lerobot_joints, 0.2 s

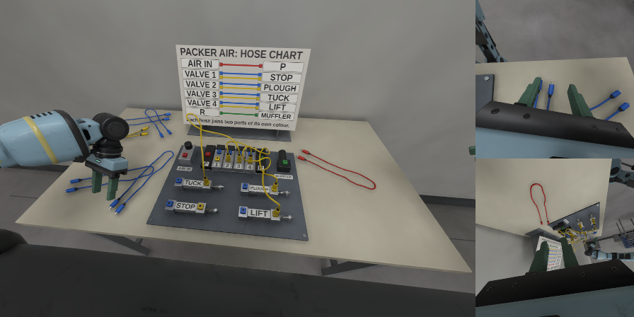R joints 101 84 -68 75 133 -88 -77, 464 -519 251, 26 70 -67, -94 34 0, 25. L joints 109 61 -104 91 97 -112 14, 375 446 73, -63 20 -75, 30 95 0, 53. Torso joints 435. Base. Head 5 50. Camera 175 7 521, 64 6 -76, 9 -100 0
{"right_j1.pos": 100.6, "right_j2.pos": 84.4, "right_j3.pos": -67.9, "right_j4.pos": 74.8, "right_j5.pos": 133.3, "right_j6.pos": -88.4, "right_j7.pos": -77.1, "right_grip.pos": 23, "left_j1.pos": 108.7, "left_j2.pos": 61.1, "left_j3.pos": -104.0, "left_j4.pos": 91.4, "left_j5.pos": 96.7, "left_j6.pos": -112.0, "left_j7.pos": 13.8, "left_grip.pos": 48, "t1.pos": 434.6, "forward.pos": 0.0, "left.pos": 0.0, "turn_left.pos": 0.0, "pan.pos": 5.4, "tilt.pos": 49.9}

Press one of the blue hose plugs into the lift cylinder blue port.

{"right_j1.pos": 100.7, "right_j2.pos": 84.4, "right_j3.pos": -67.8, "right_j4.pos": 74.8, "right_j5.pos": 133.3, "right_j6.pos": -88.4, "right_j7.pos": -77.0, "right_grip.pos": 23, "left_j1.pos": 109.9, "left_j2.pos": 60.3, "left_j3.pos": -107.5, "left_j4.pos": 90.6, "left_j5.pos": 97.6, "left_j6.pos": -109.4, "left_j7.pos": 13.8, "left_grip.pos": 48, "t1.pos": 434.0, "forward.pos": 0.0, "left.pos": 0.0, "turn_left.pos": 0.0, "pan.pos": 5.4, "tilt.pos": 49.8}
